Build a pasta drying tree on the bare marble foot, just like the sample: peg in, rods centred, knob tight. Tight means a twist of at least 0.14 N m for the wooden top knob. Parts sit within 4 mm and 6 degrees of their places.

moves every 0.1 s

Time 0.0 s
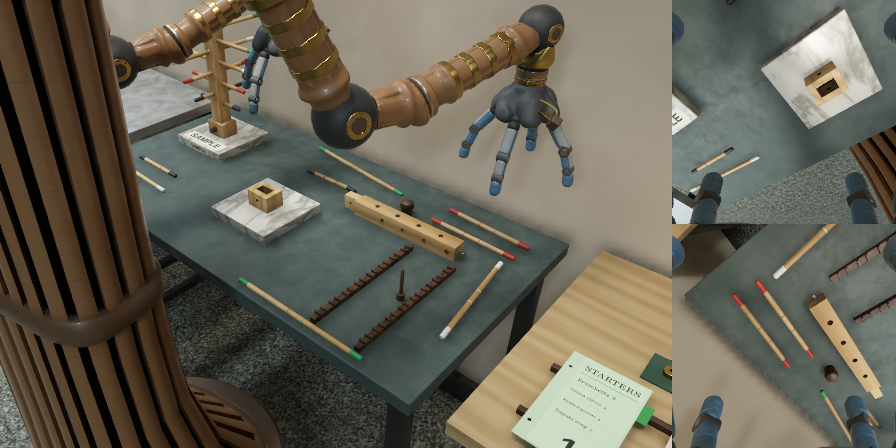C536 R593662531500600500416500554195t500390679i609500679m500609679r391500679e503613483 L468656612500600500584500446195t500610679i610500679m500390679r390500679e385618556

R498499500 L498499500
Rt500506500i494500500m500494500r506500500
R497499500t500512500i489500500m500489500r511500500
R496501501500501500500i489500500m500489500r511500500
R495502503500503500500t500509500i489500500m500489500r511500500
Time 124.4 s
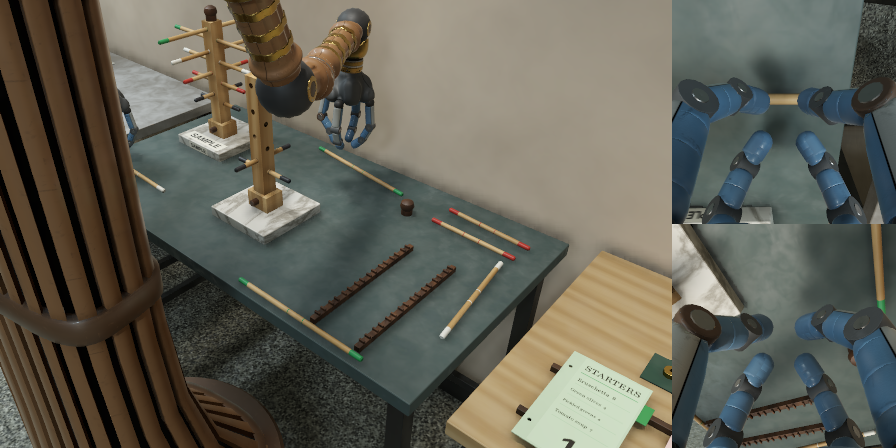C536 R509686606494600493590503456034t500473679i527500679m500527679r473500679e479613512 L340716657500600500400500499039t500530679i530500679m500470679r470500679e305607566

R532506486501514498500
R531507485501514498500
R531508485500514498500
R531508484500513498500
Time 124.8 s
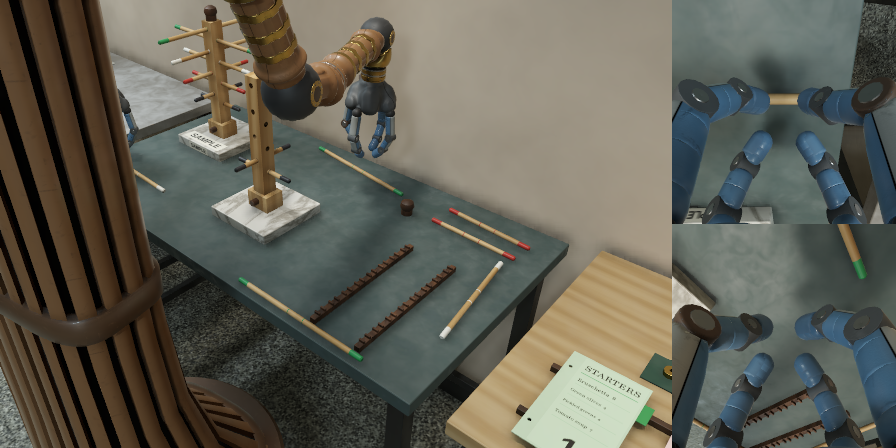C536 R523689600495600495578501438034t500473679i527500679m500527679r473500679e481613510 L340716657500600500400500499039t500530679i530500679m500470679r470500679e305607566

R530508483500513498500
R530509482500513498500
R530508482501512498500
R530508482501511498500
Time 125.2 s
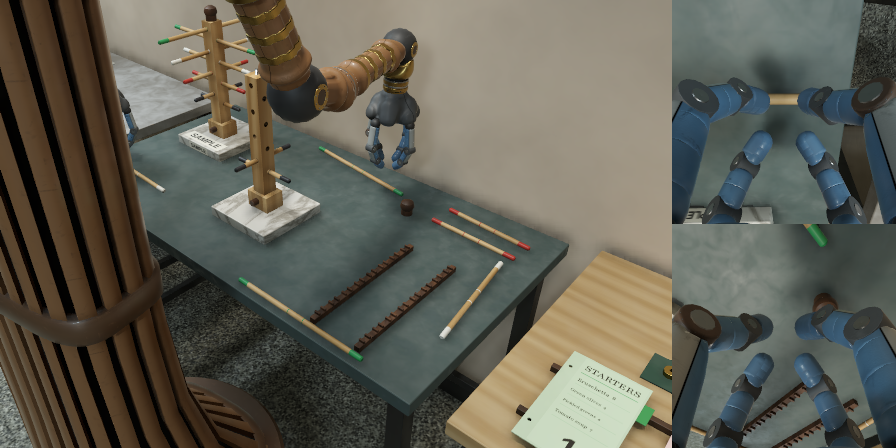C536 R536693593496600496565499424034t500473679i527500679m500527679r473500679e483614508 L340716657500600500400500499039t500530679i530500679m500470679r470500679e305607566

R530507481500511499500
R529507480500511499500
R528508479501511498500
R526509477501510498500
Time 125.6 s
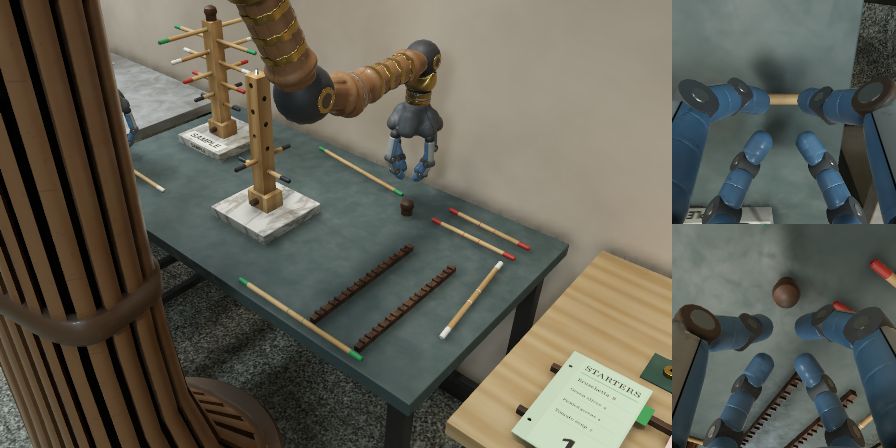C536 R549697585497600497551499414034t500473679i527500679m500527679r473500679e486613506 L340716657500600500400500499039t500530679i530500679m500470679r470500679e305607566

R526508477500510499500
R526508479500510499500
R528508480500510499500
R529508479501510499500
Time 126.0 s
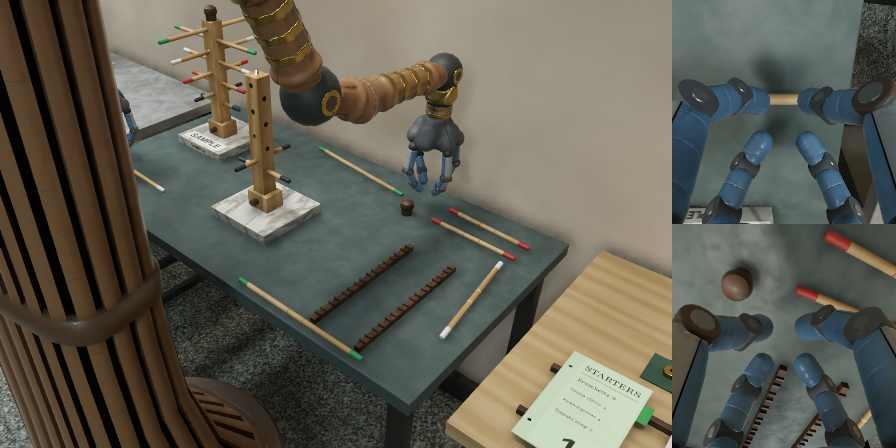C536 R561701576497600498537499407034t500473679i527500679m500527679r473500679e490613504 L340716657500600500400500499039t500530679i530500679m500470679r470500679e305607566

R528507479501509499500
R527507478500509498500
R526508477500509498500
R525509475501509499500
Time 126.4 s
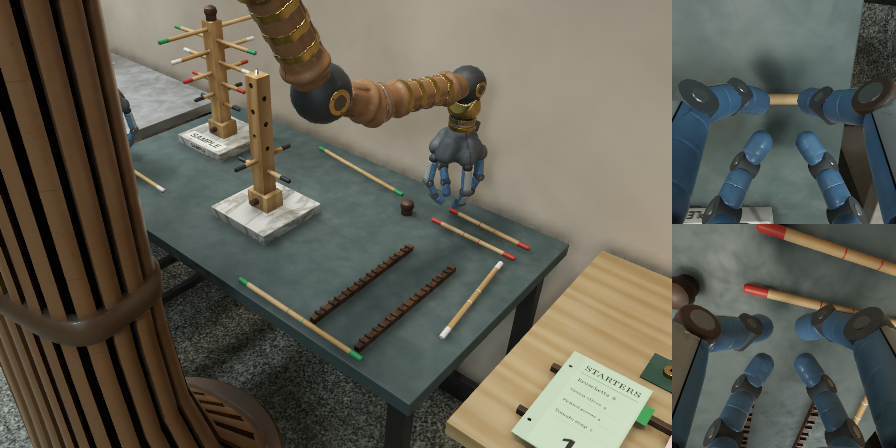C536 R573705566499600499523499403034t500473679i527500679m500527679r473500679e494612503 L340716657500600500400500499039t500530679i530500679m500470679r470500679e305607566

R525509476501508499500e515496495
R525508477500508499500
R525508476500508499500
R525510476501507499500
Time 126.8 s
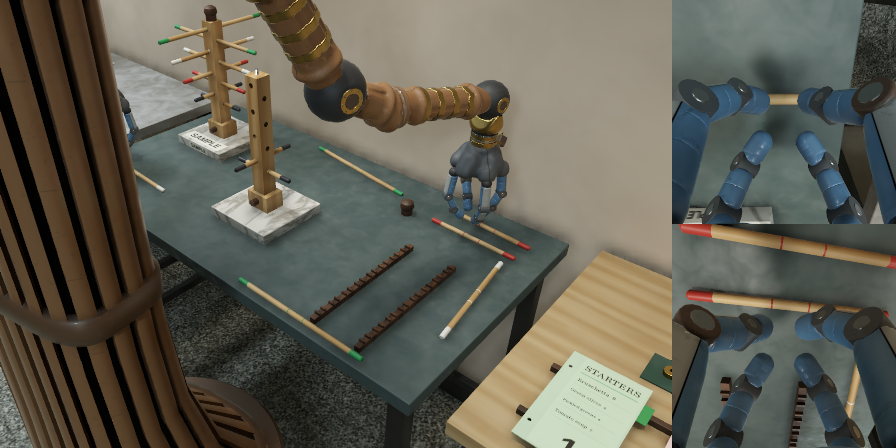C536 R584709556499600499511499401034t500473679i527500679m500527679r473500679e501610501 L340716657500600500400500499039t500530679i530500679m500470679r470500679e305607566

R526510476500505499500
R526508477500504499500
R523507478500504499500
R520506480500503499500
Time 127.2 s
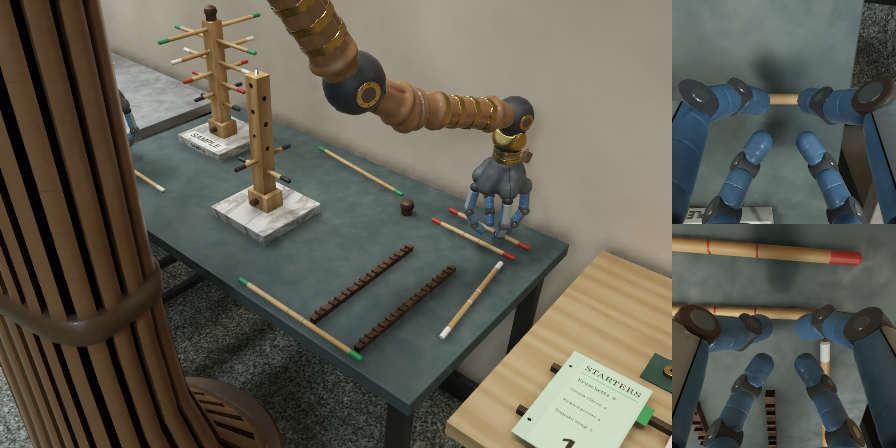C536 R595713546499600500503500400034t500473679i527500679m500527679r473500679e509606501 L340716657500600500400500499039t500530679i530500679m500470679r470500679e305607566

R517505484500502499500
R513504487500502499500
R508502492
R504501495
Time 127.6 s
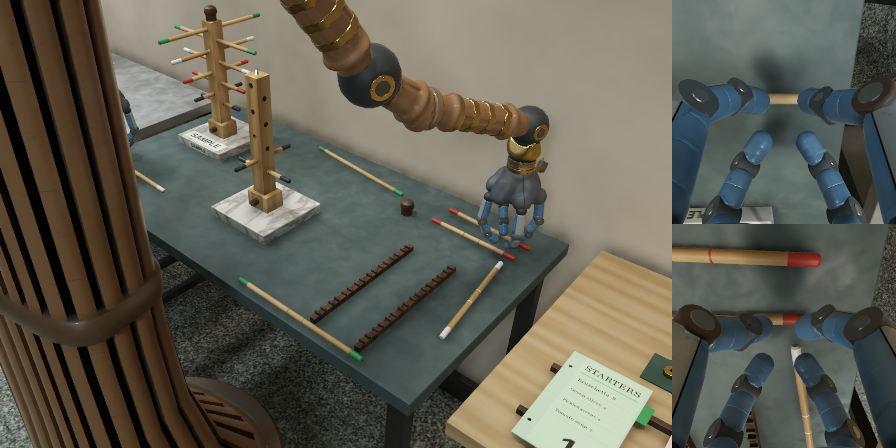C536 R601716541500600500501500400034t500473679i527500679m500527679r473500679e514603501 L340716657500600500400500499039t500530679i530500679m500470679r470500679e305607566

R502500497
hold
hold
hold
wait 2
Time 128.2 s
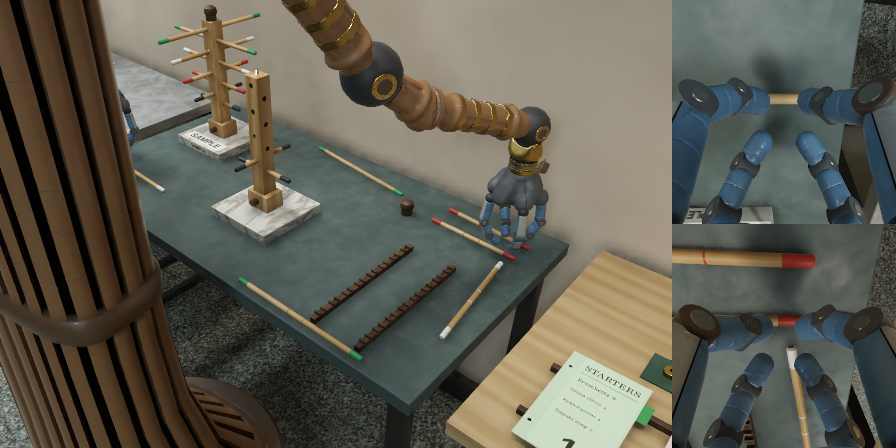C536 R602716541500600500501500400034t500473679i527500679m500527679r473500679e515602501 L340716657500600500400500499039t500530679i530500679m500470679r470500679e305607566

R499499500
hold
R499499499
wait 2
R499501499t500503500i497500500m500497500r503500500
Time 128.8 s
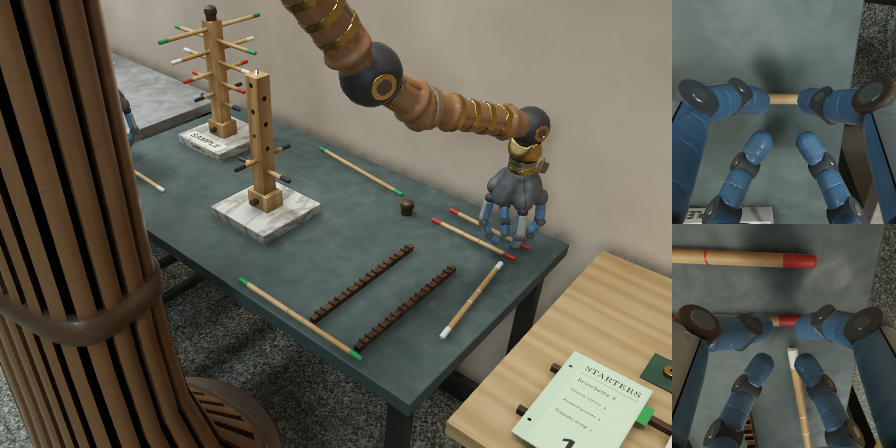C536 R601716541500600500501500400034t500473679i527500679m500527679r473500679e515602501 L340716657500600500400500499039t500530679i530500679m500470679r470500679e305607566

R500502499t500502499i496500498m500496498r504500498
R500503500t500506497i491500496m500491496r509500496
R500504501t500501500i499500500m500499500r501500500
R500507501t500503499i495500498m500495498r504500498
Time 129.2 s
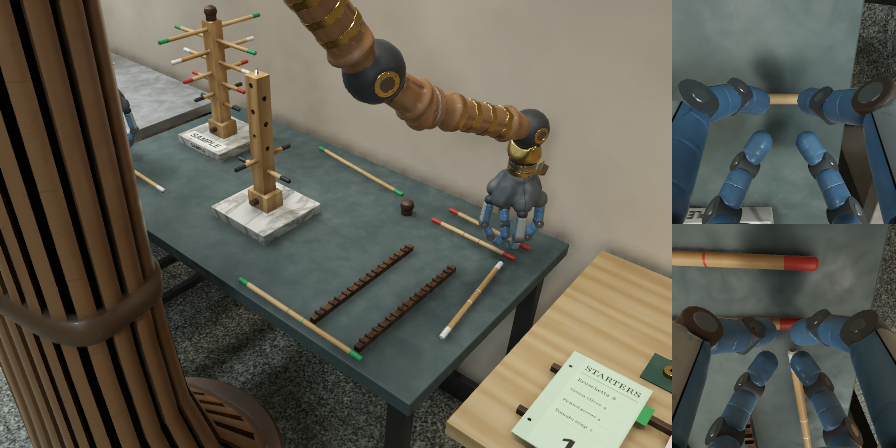C536 R601718541500600500501500400024t500478677i520500677m500521677r479500677e516601501 L340716657500600500400500499039t500530679i530500679m500470679r470500679e305607566

R500508500t500505498i492500497m500492497r508500497
R500509500t500500501i501500501m500501501r499500501
R500508500501500500500t500499500i500500501m500500501r500500501
R500507500t500497502i506500503m500506503r494500503
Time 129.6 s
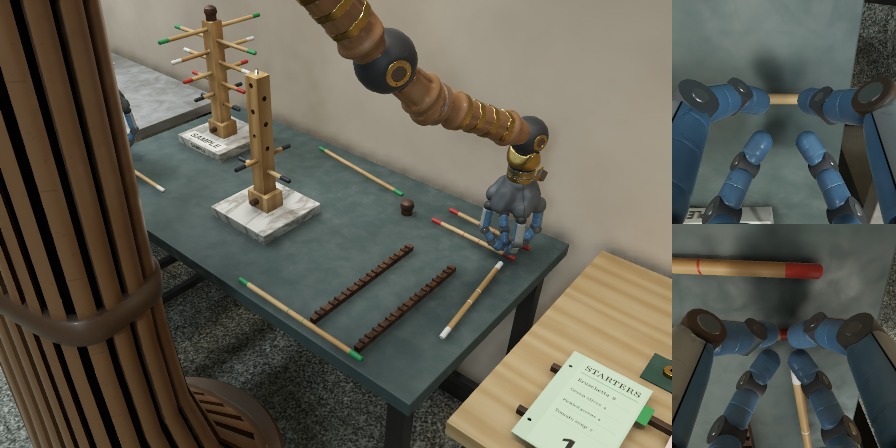C536 R602722542500600500501500400021t500479678i519500677m500520677r480500677e521597503 L340716657500600500400500499039t500530679i530500679m500470679r470500679e305607566

R499506500i504500502r497500502
R499505500t500499501
R499503499m500501501
R500501499e521478507
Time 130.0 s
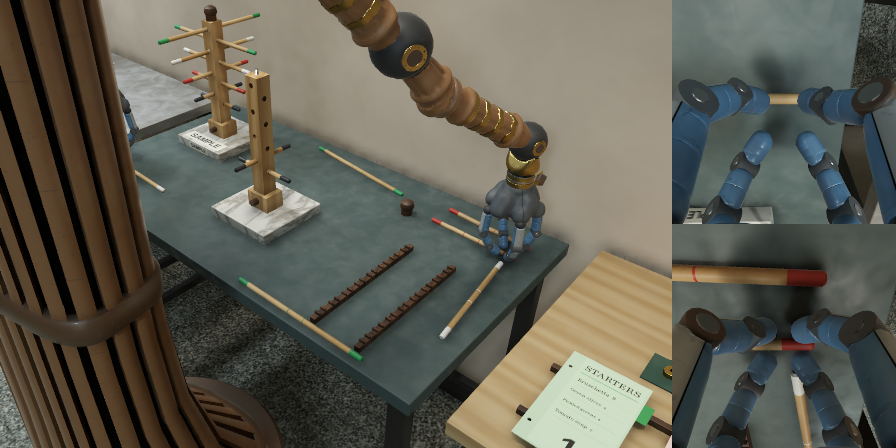C536 R602725542500600500501500400026t500477678i522500679m500523678r477500679e527591505 L340716657500600500400500499039t500530679i530500679m500470679r470500679e305607566

R497501498e523474507
R498498499
R497499497
Re493509499
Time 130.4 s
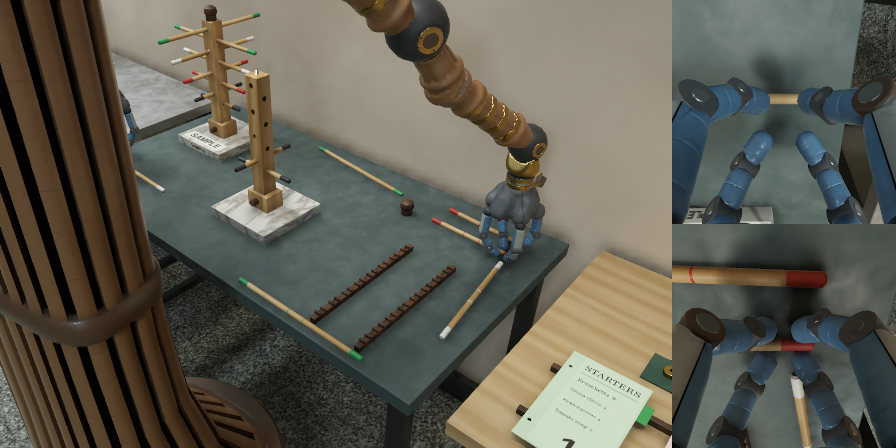C536 R602726542500600500501500400026t500477678i523500679m500522679r477500679e533585507 L340716657500600500400500499039t500530679i530500679m500470679r470500679e305606566

hold
R497499498
hold
hold
Rt500505500i495500500m500495500r505501500
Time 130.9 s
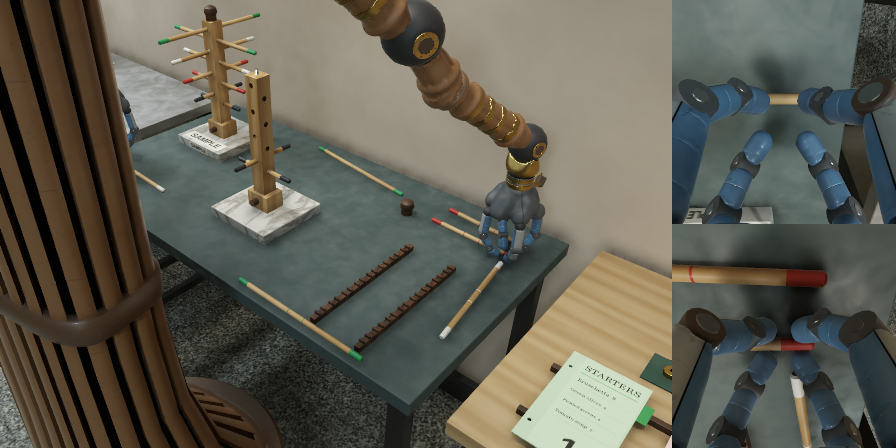C536 R602726542500600500501500400025t500477678i523500679m500522679r478500679e532586506 L340716657500600500400500499039t500530679i530500679m500470679r470500679e305607566

Rt500510500
Rt500507500i495500500m500495500r505500500
Rt500499500i494500500m500499500r501500500
Rt500502498i496500497m500495497r505499497
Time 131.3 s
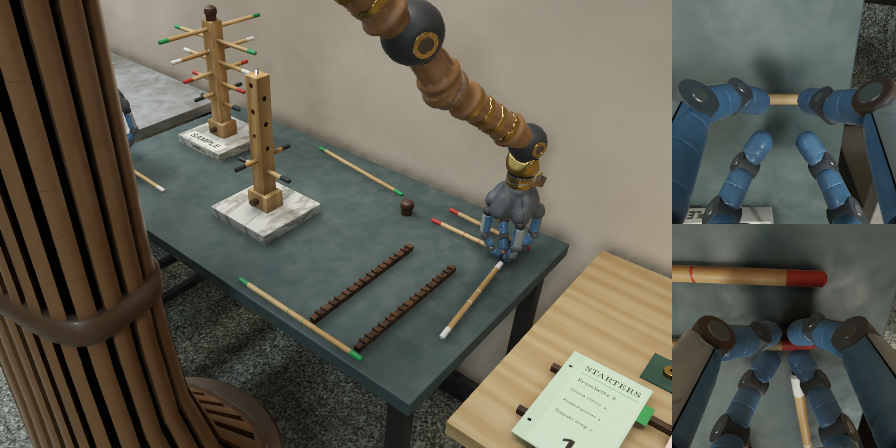C536 R602725542500600500501500400018t500482679i518500680m500519679r481501679e532586506 L340716657500600500400500499039t500530679i530500679m500470679r470500679e305607566

Rt500505496i493501495m500491495r509499495
Rt500506497i495501496m501492496r508499496
Rm501494497
R497499498m502495498r505497498
Ri497502499
R497499497
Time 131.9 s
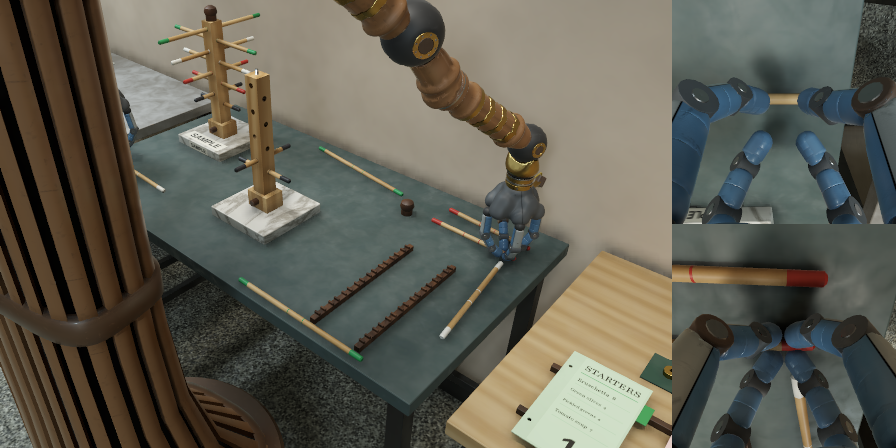C536 R602726542500600500501500400013t500483678i516499677m499516678r484502678e532586506 L340716657500600500400500499039t500530679i530500679m500470679r470500679e305607566

hold
hold
Ri497503499m503496498r505496498
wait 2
R497499498r505495497e496504500
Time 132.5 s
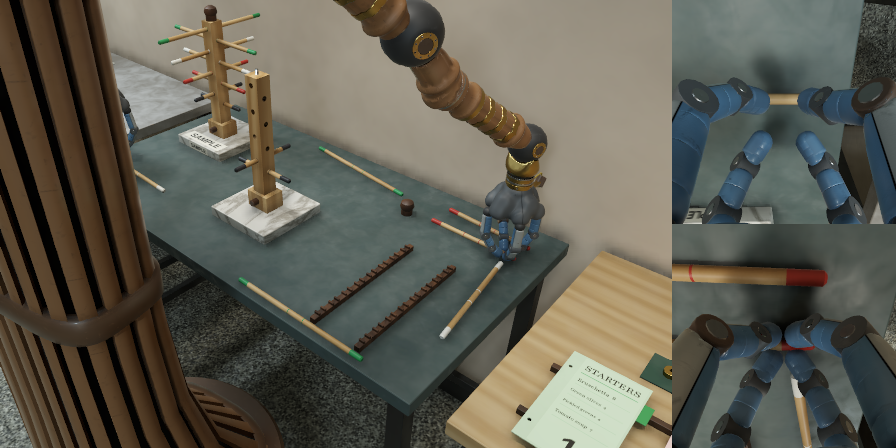C536 R602726542500600500501500400013t500483678i516499678m499516678r484501678e532587506 L340716657500600500400500499039t500530679i530500679m500470679r470500679e305607566

R497498498e492508499
R497497498e487513498
R497495498e485516497
R496493497501500502500i496503498e487514496
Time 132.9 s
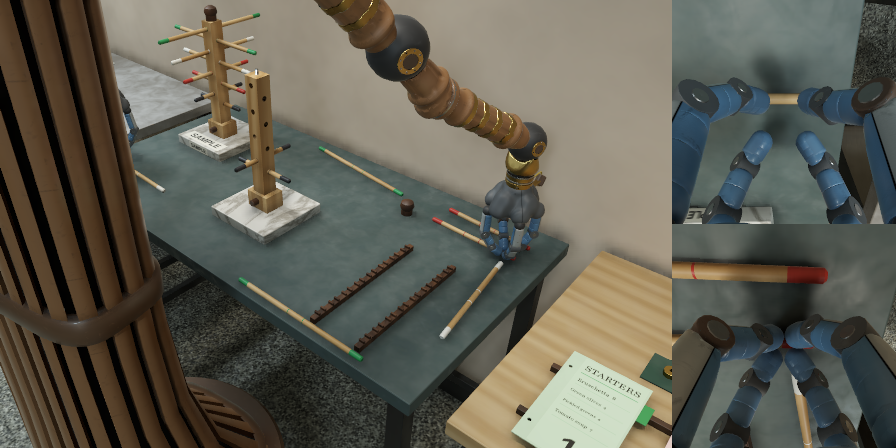C536 R601725542500600500501500400010t500486677i516499678m499515677r484500677e526592505 L340716657500600500400500499039t500530679i530500679m500470679r470500679e305606566

R497490497503500503500i495503497m503495498r505496497e491510496
R498489497503500503500t500504498i494503496m503494497r507496496
R498489496503500503500i492501496m501492496r508500496
R497489496504500504500t500505498i491501495m501491495r509500495
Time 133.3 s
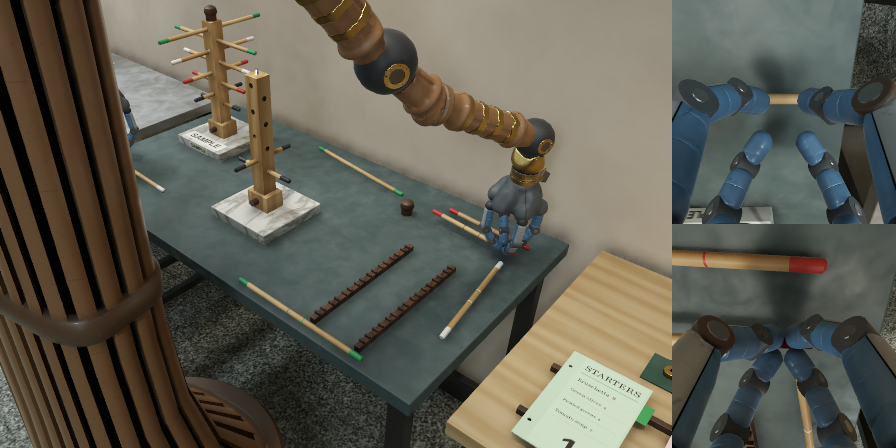C536 R600720541495600505501505400009t500486677i515499677m499515677r485500677e521597503 L340716657500600500400500499039t500530679i530500679m500470679r470500679e305607566

R497489495504500504500t500506497i490501494m501490494r510500494
R498489496504500504500t500506497i490502494m502490494r511499494
R497491496503500504500t500506496i490502494m502490494
R499493497502500502500
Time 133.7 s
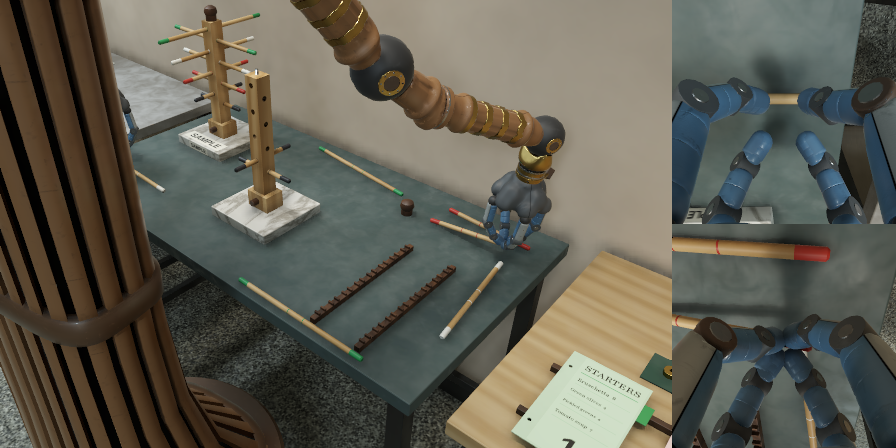C536 R599716540490599510501510401005t500488676i514498677m498513676r489500675e519599500 L340716657500600500400500499039t500530679i530500679m500470679r470500679e305607566

R499495498501501501500
Rt500504498
hold
hold
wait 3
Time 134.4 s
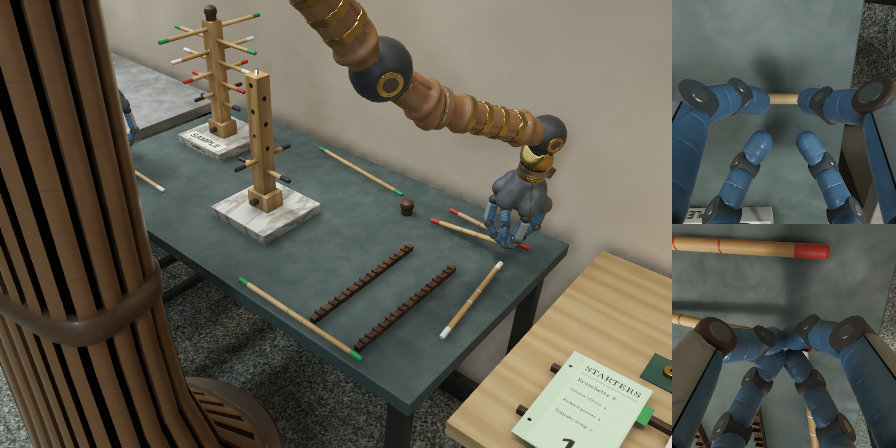C536 R599716540489599511500511401005t500488676i513498676m498513677r489500675e519600500 L340716657500600500400500499039t500530679i530500679m500470679r470500679e305607566

Rt500502499i494502497m502494497r504500498
Rt500497501i501502500m502501500r497500501
hold
Rt500498501i500502500m502500500
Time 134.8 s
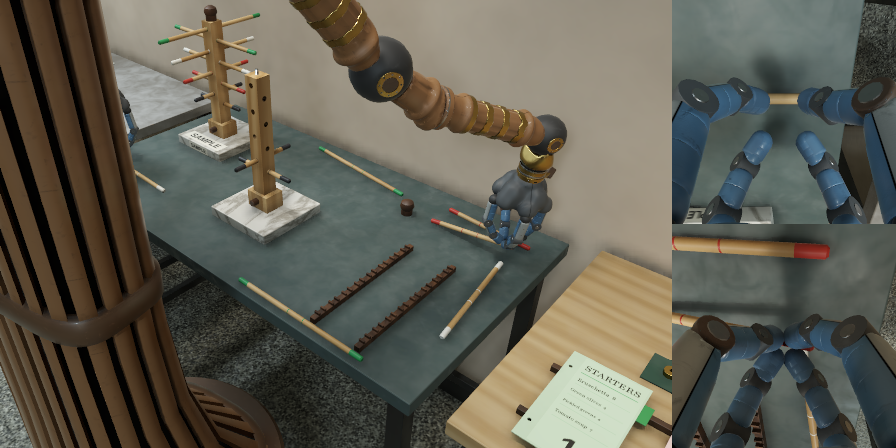C536 R599716540489599511500511401010t500486677i515499677m499515677r487500676e519600500 L340716657500600500400500499039t500530679i530500679m500470679r470500679e305607566

Rt500501500i497502499m501497499r501500500
Rt500505498i492501496m501491496r507500497
R499500499t500507497i489501494m501488494r510500495
R500502499t500506497m502489493
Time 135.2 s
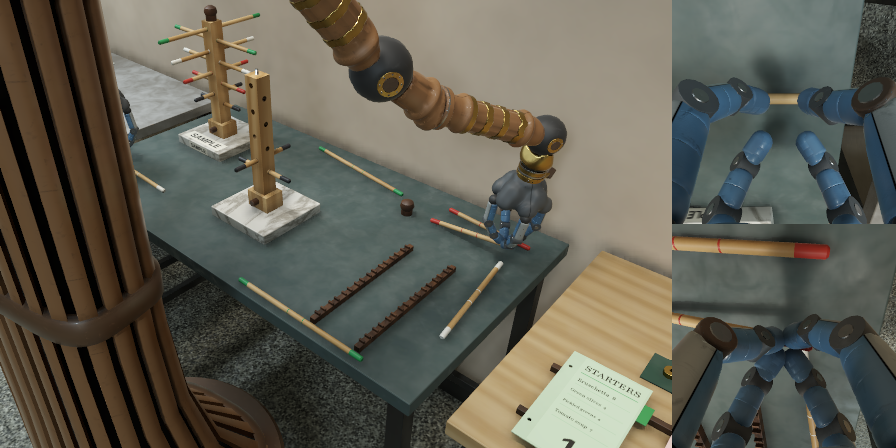C536 R599716540489599511500511401006t500488676i514497677m498514677r489500675e519600500 L340716657500600500400500499039t500530679i530500679m500470679r470500679e305607566

R501504499t500499501i499502500m502499499r498500501
R502505499t500497501i500503500m502500499r497500501
R501506498m502500500
R501506498
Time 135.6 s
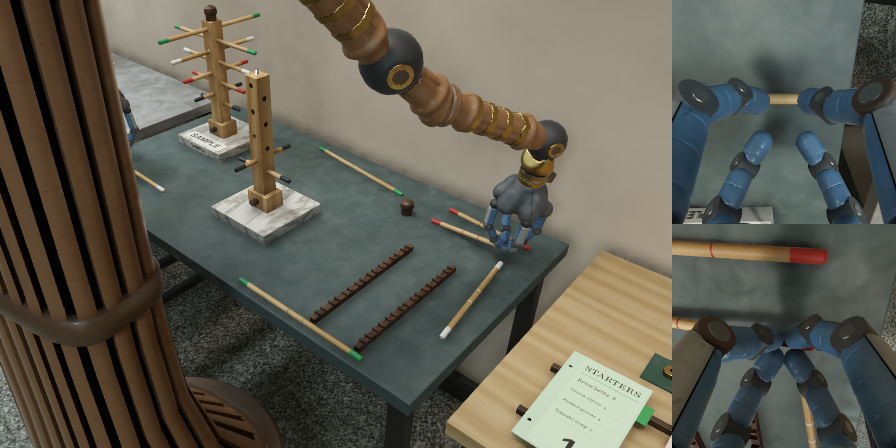C536 R600719540489599511500511401010t500486677i515499677m498515677r487500676e523597501 L340716657500600500400500499039t500530679i530500679m500470679r470500679e305607566

R501507499t500503498i494501496m502493496r505500497
R502507500t500507496i489501493m501488493r510500494
R502505500r509500495e536464503
R499501499t500503499i493502496m502493496r504500498e530468502
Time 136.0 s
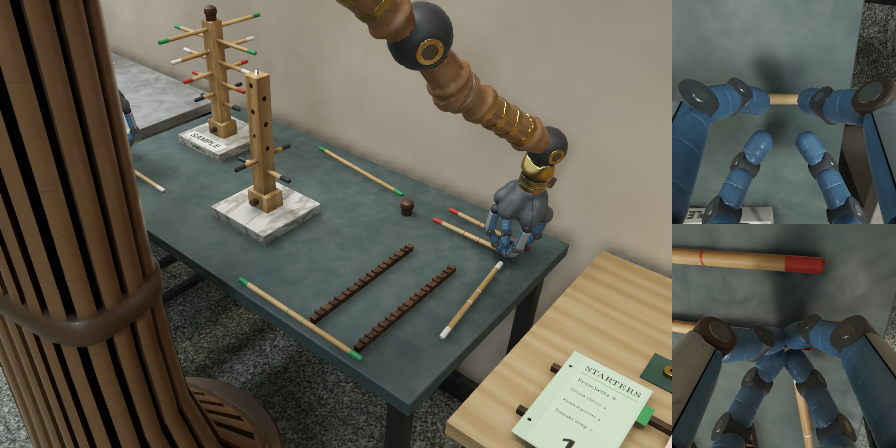C536 R601722540489599511500511401007t500488676i514498676m498514677r489500674e534586501 L340716657500600500400500499039t500530679i530500679m500470679r470500679e305607566

Rt500504498i490502494m502489494r507500497e515483501
hold
hold
hold
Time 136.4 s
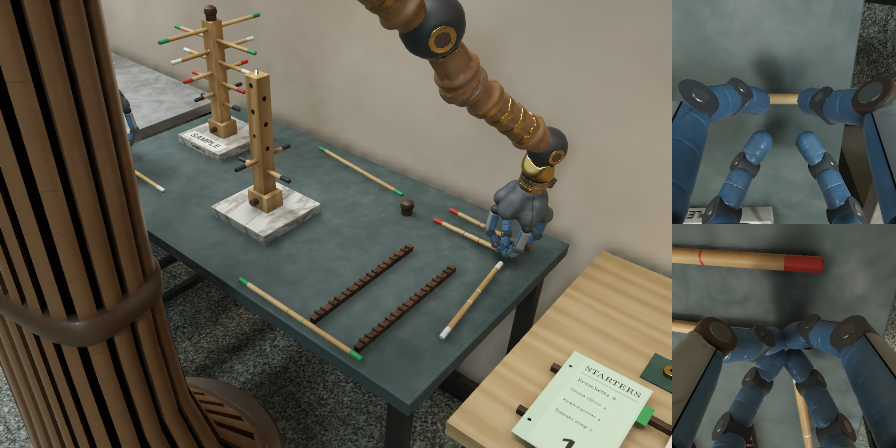C536 R601722540489599511500511401006t500488676i514498676m498514677r490500675e539581501 L340716657500600500400500499039t500530679i530500679m500470679r470500679e305607566

hold
Rm502490494r506500496
Rt500500499i495502497m502495496r501500498
Rt500492501i504502500m502504500r492500502
Rt500487503i511502502m502511502r486500504
Rt500488503i512502503m502512503r486500504
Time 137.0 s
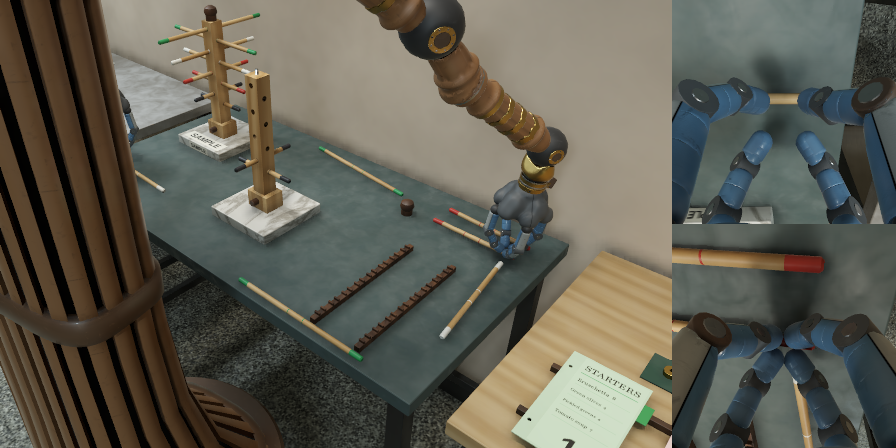C536 R601722540489599511500511401016t500482677i517499676m499517677r484500676e538582501 L340716657500600500400500499039t500530679i530500679m500470679r470500679e305607566

hold
Rm501504501
Ri501500500m500501500
hold
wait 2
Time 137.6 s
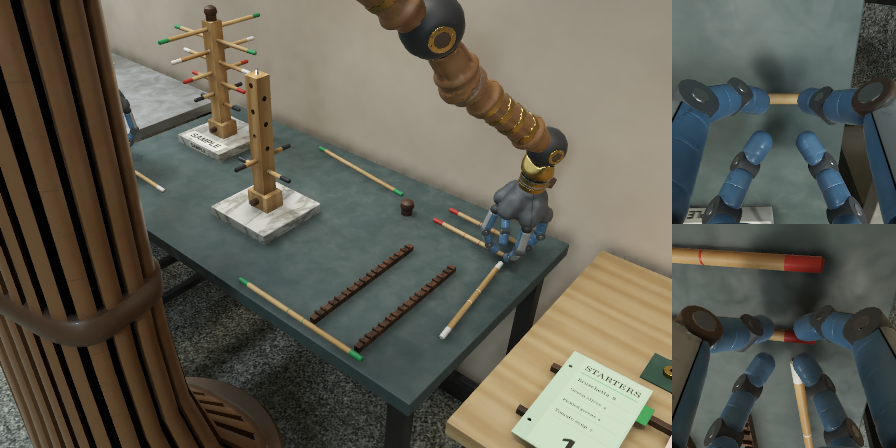C536 R601722540489599511500511401032t500475679i526500679m500526679r474500679e538582501 L340716657500600500400500499039t500530679i530500679m500470679r470500679e305607566

Re487514500
R498497498e476525500
R497496498e477524500
R497495499
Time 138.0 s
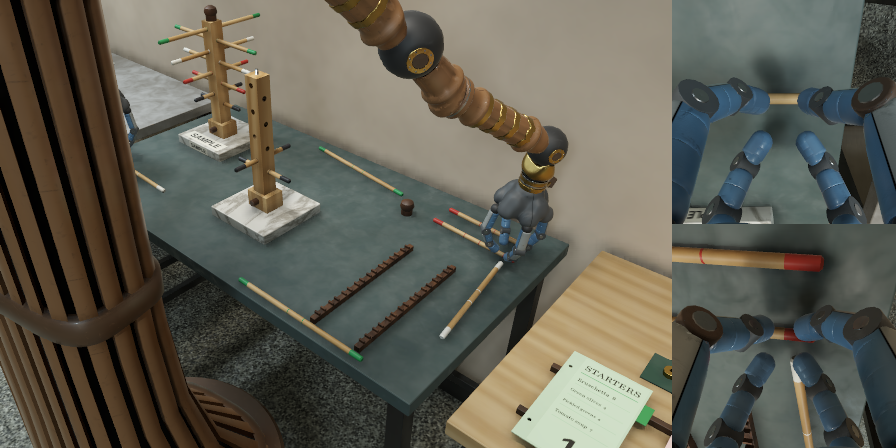C536 R601721540489599511499511401032t500475679i526500679m500526679r474500679e531590501 L340716657500600500400500499039t500530679i530500679m500470679r470500679e305607566

R497494500
R496493502
R493494504
R491494507499500499500
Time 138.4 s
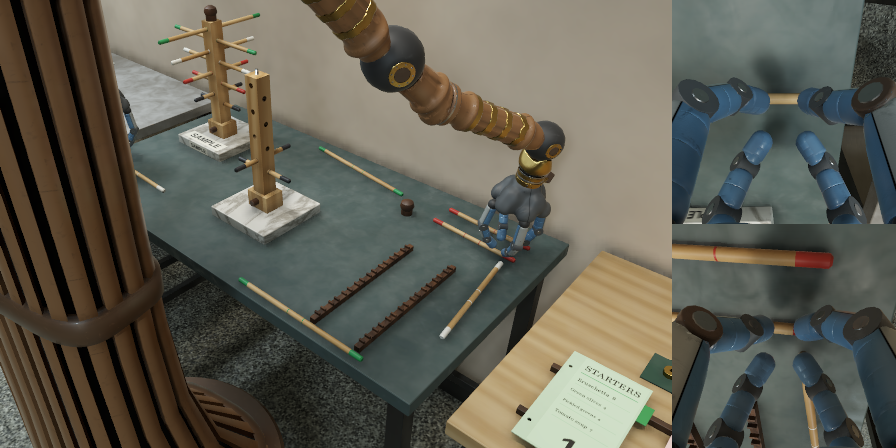C536 R599719541490599511499511401032t500475679i526500679m500526679r474500679e523596501 L340716657500600500400500499039t500530679i530500679m500470679r470500679e305607566

R489495510
R487497512499500499500
R484498513499500498500
R482499515499500498500
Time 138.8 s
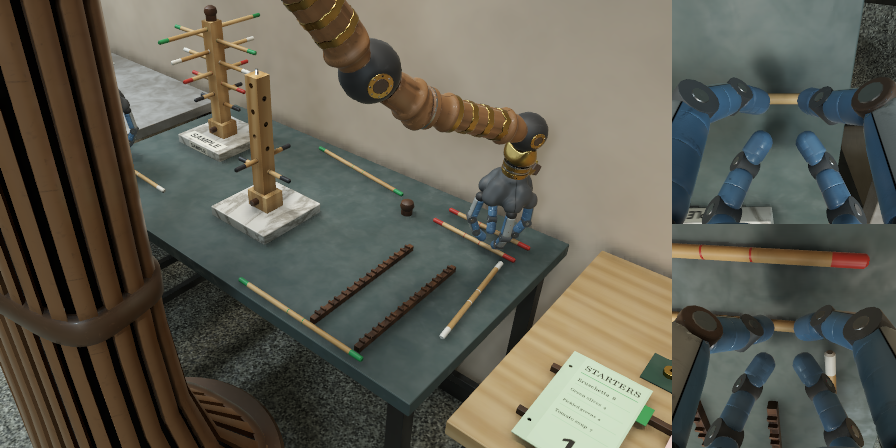C536 R593718547492599508500508400032t500475679i526500679m500526679r474500679e514602503 L340716657500600500400500499039t500530679i530500679m500470679r470500679e305607566

R481500516498500499500
R481501518498500499500
R480501518499500498500
R480500518499500498500
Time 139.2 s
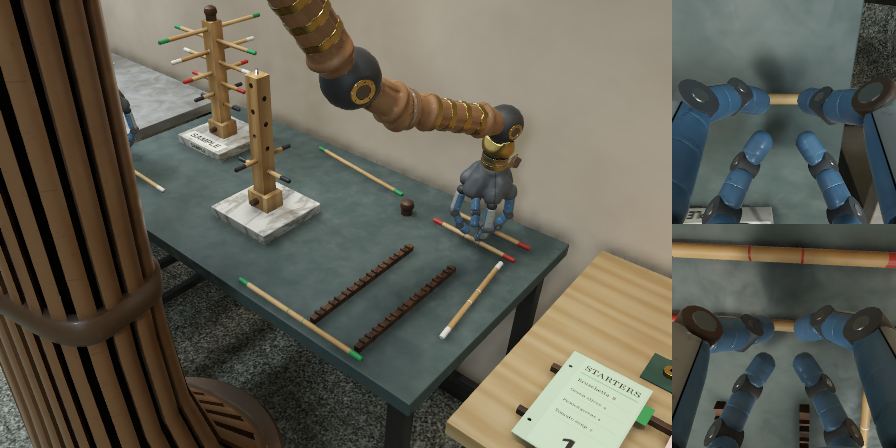C536 R585719555495600506500506400032t500475679i526500679m500526679r474500679e506606505 L340716657500600500400500499039t500530679i530500679m500470679r470500679e305607566

R480499518499500499500
R480498518499500499500
R481500517498500498500
R483500518
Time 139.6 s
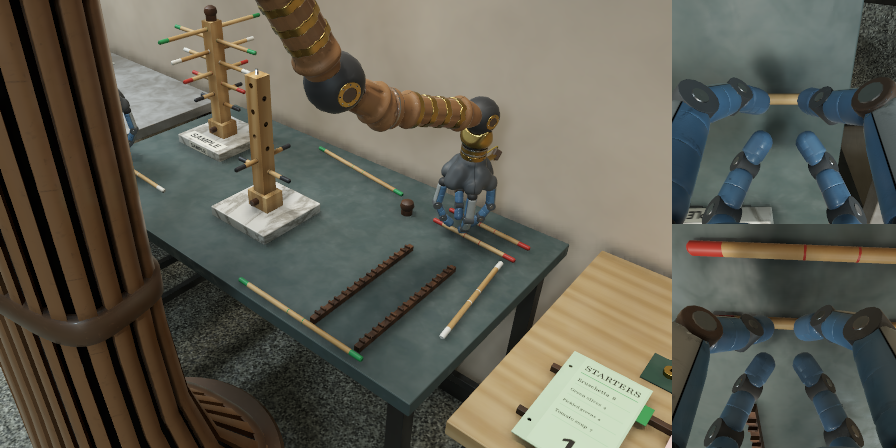C536 R577718564497600503500503400032t500475679i526500679m500526679r474500679e499608507 L340716657500600500400500499039t500530679i530500679m500470679r470500679e305607566

R483500518499500499500
R482501517499500499500
R483500516499500498500
R484499514499500499500
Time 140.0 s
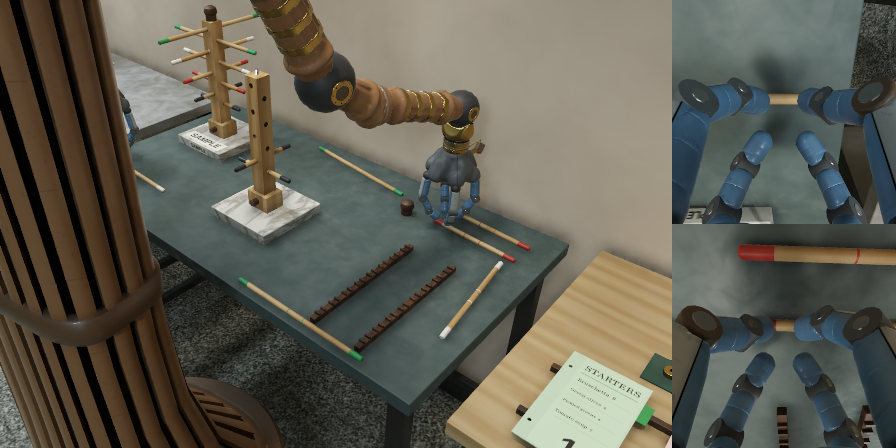C536 R570719572500600501500501400032t500475679i526500679m500526679r474500679e495609509 L340716657500600500400500499039t500530679i530500679m500470679r470500679e305607566

R487499510499500499500
R490499507
R493499504
R496499503
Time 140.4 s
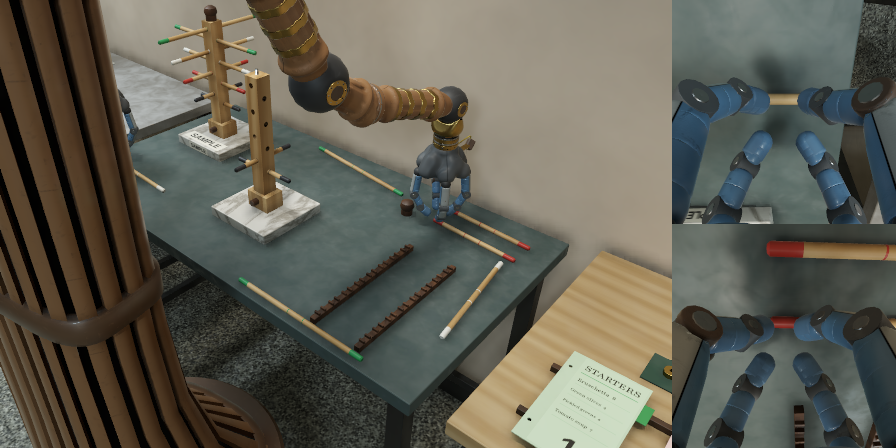C536 R566719575501600500500500400032t500475679i526500679m500526679r474500679e493610510 L340716657500600500400500499039t500530679i530500679m500470679r470500679e305607566

R498500501500500500500
hold
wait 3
R501499498
hold
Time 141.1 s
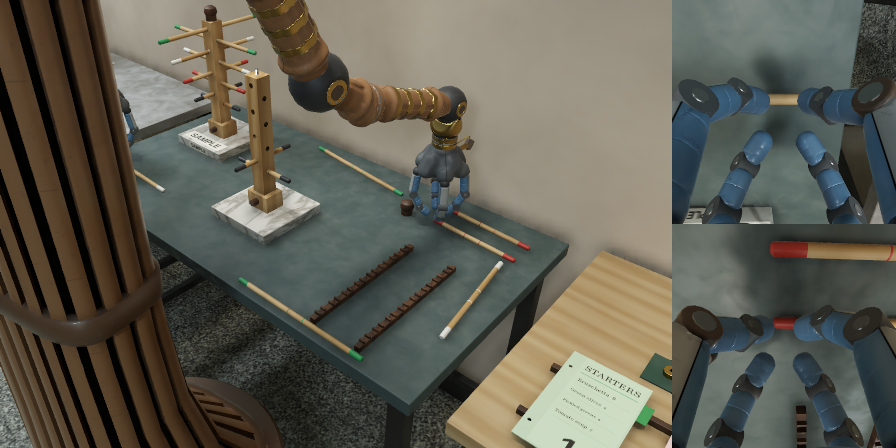C536 R565719575501600500500500400032t500475679i526500679m500526679r474500679e493609511 L340716657500600500400500499039t500530679i530500679m500470679r470500679e305607566

R501499498
hold
hold
hold
R501500499t500501500m500499500
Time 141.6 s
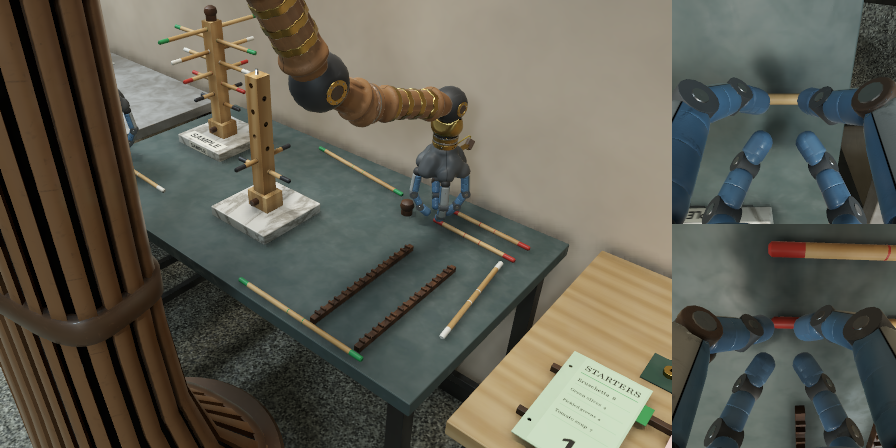C536 R566719575501600500500500400032t500475679i526500679m500526679r474500679e493609510 L340716657500600500400500499039t500530679i530500679m500470679r470500679e305607566

R501501498t500504499i495500498m500494498r505500498
R502503498t500502500i498500500m500498500r502500500
R502506498t500502499i497500499m500497499r503500499
R504507498500501500500t500505498i493500497m500493497r507500497
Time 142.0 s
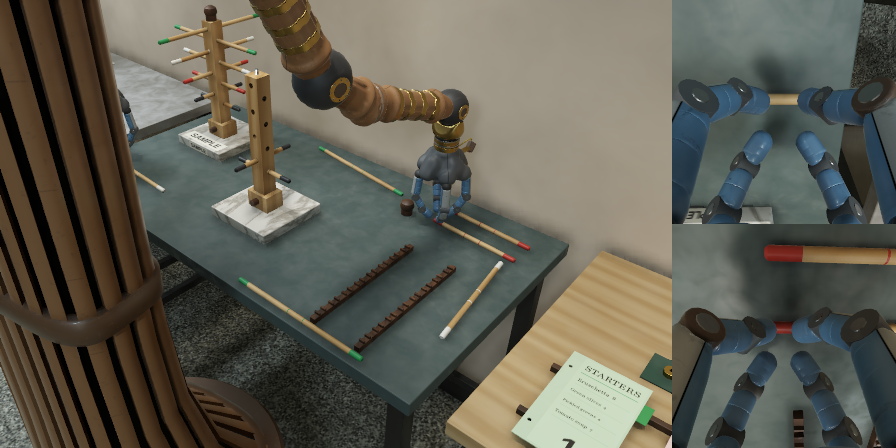C536 R567721575500600500500500400025t500477678i523500678m500523678r477500678e494609511 L340716657500600500400500499039t500530679i530500679m500470679r470500679e305607566

R505507498t500501500i500501500m500499500r499500500
R504506498501501500500t500503499i496500498m500495498r504500498
R503505498501501500500t500505497i493500496m500492496r507500496
R501505497t500498501i502500502m500503502r498500502
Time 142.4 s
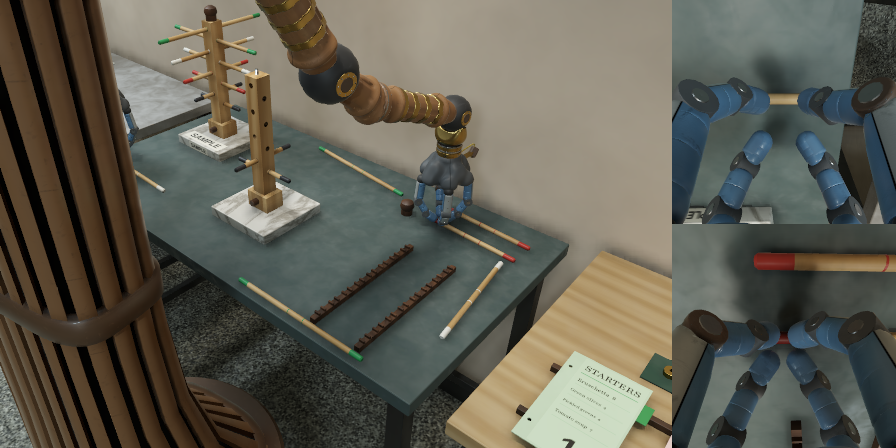C536 R568724575500600500498500400013t500483676i517500675m500515675r483500675e497607513 L340716657500600500400500499039t500530679i530500679m500470679r470500679e305607566

R500504498t500496502
R499504498
R500502499
R500502499
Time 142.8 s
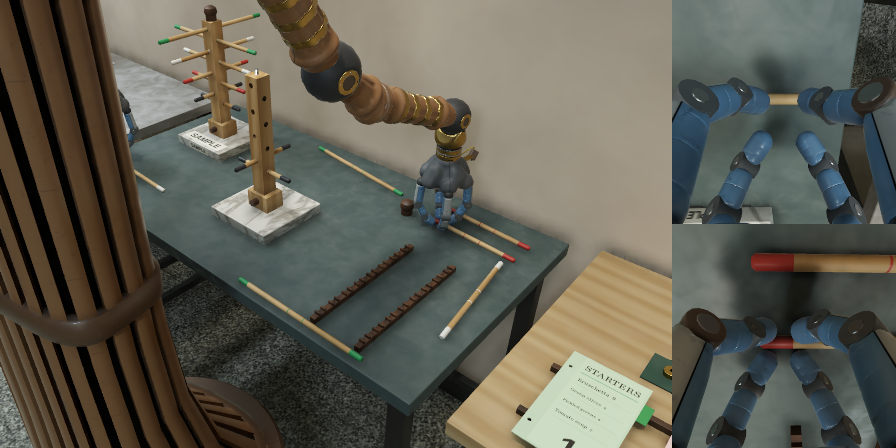C536 R568726574500600500498500400025t500477679i522500679m500522679r477500679e498606514 L340716657500600500400500499039t500530679i530500679m500470679r470500679e305607566

R500502498
hold
R499501499
Rm501501500
Rm501502500
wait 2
R500501498t500505500i496500500m500495500r505500500
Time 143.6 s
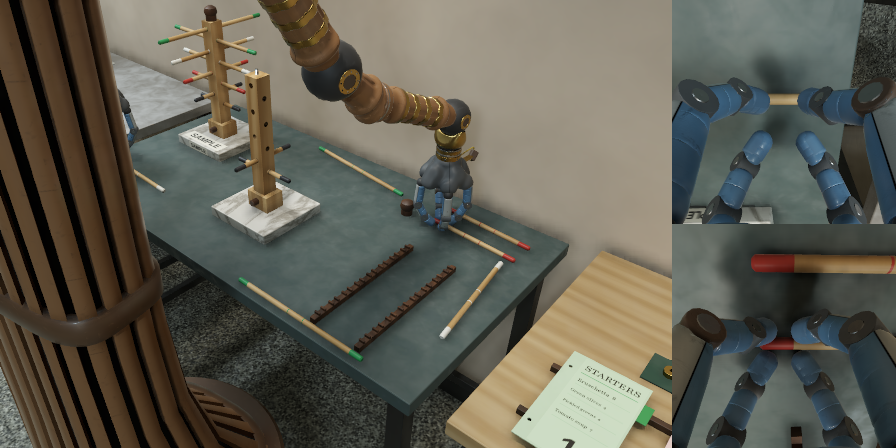C536 R568726574500600500498500400026t500478678i522500679m500523678r477500678e498606514 L340716657500600500400500499039t500530679i530500679m500470679r470500679e305607566

Rt500510500m500490500r510500500
Rt500504500i495500500r507500500
Rt500499500i495500500m500501500r499500500
Rt500503497i495500497m500497497r504499497
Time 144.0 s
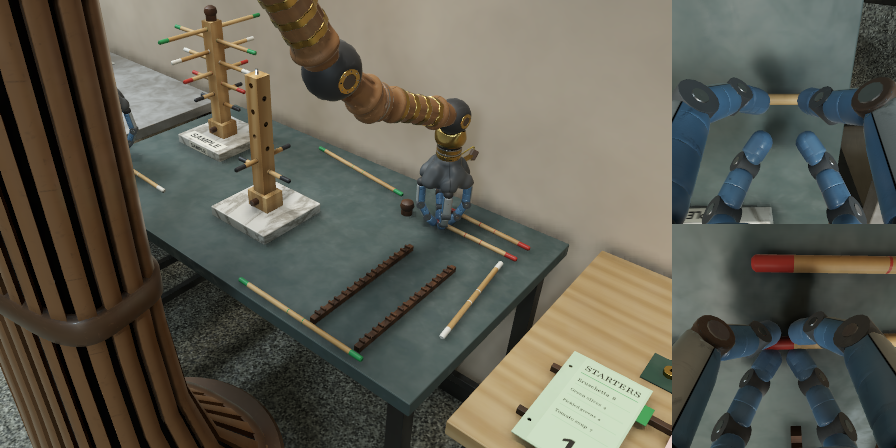C536 R568726574500600500498500400016t500482679i519500680m500517679r482501679e499605514 L340716657500600500400500499039t500530679i530500679m500470679r470500679e305607566

Rt500507497i493501496m500494496r507499496
hold
Rt500505498m502494497r508498496
Ri496502498
R499501498r507496497
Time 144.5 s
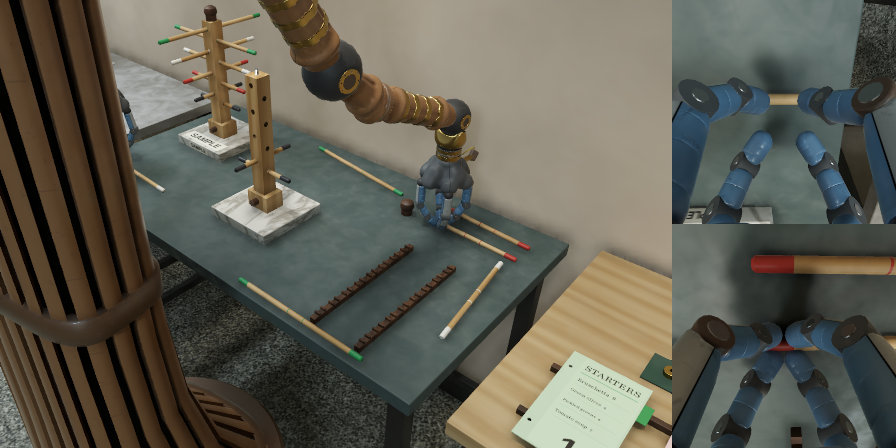C536 R568726575500600500498500400013t500484678i516499678m499516678r484502678e499606514 L340716657500600500400500499039t500530679i530500679m500470679r470500679e305607566

Rr506496497
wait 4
R499499498i496503498m504496498r506495497
R499497498
R499495498
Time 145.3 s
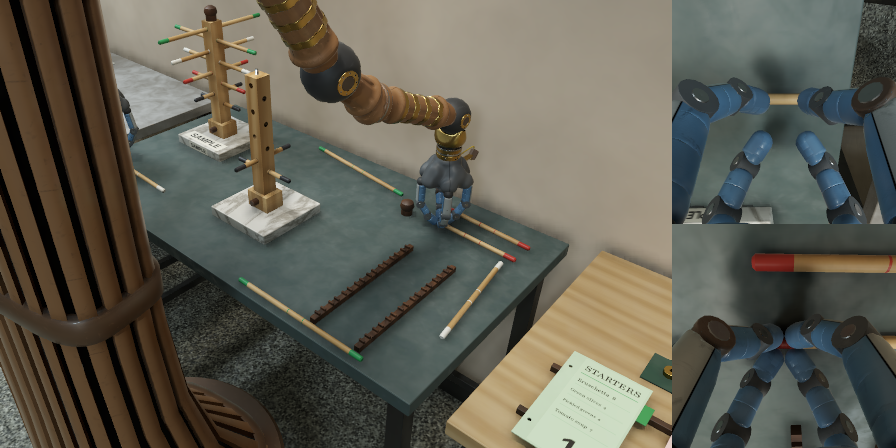C536 R568725574500600500498500400011t500485678i516500677m500516677r485501677e498606513 L340716657500600500400500499039t500530679i530500679m500470679r470500679e305607566

R499493498
R500490499t500504498i495503497m503495497r506495497
R500490499t500505498i494503497m503493497r507495496
R500490498t500505497i493503496m503492496r508495495
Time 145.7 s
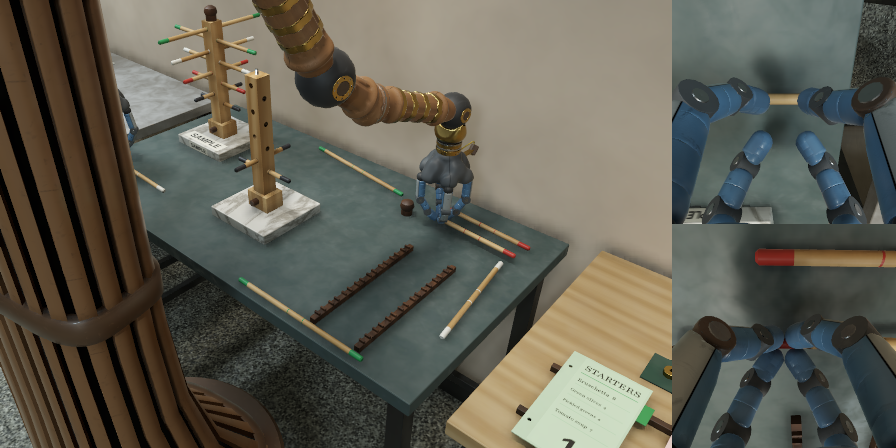C536 R568721574500600500498500400010t500486677i516500677m499515677r485501677e495608512 L340716657500600500400500499039t500530679i530500679m500470679r470500679e305607566

R500490499t499506497i491503495m503491495r510495495
R500492499i489500494m501489494r511499494
R500495499t500507496i488500493m501488493r512499493
R500497498
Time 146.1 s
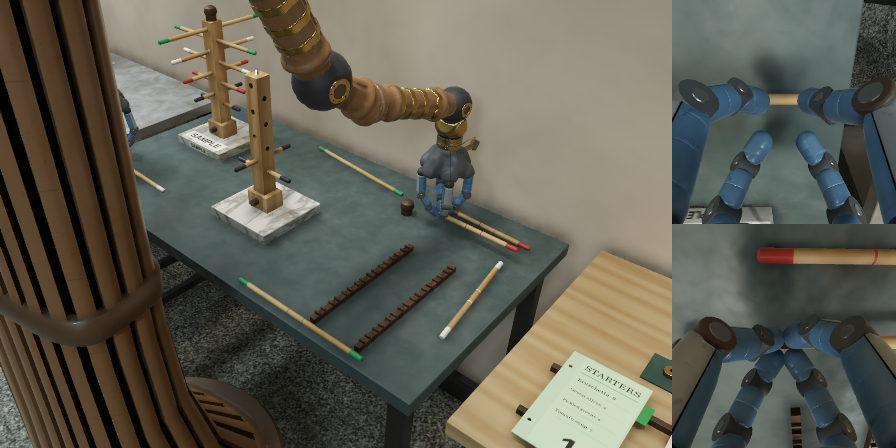C536 R568718574500600500498500400008t500487677i514498677m498514677r486502677e494609511 L340716657500600500400500499039t500530679i530500679m500470679r470500679e305607566

hold
R500499499
R500499499
hold
hold
